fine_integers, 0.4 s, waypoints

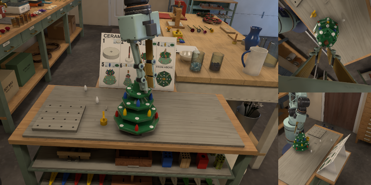R 403 -444 237, -19 -20 -96, 71 -70 0, 26. Camera -282 -390 613, 85 -3 -52, 0 -100 6
40275,-44392,23701,27726,11663,-3877,2602

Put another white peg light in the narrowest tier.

43129,-47004,26152,27733,11660,-3893,2602
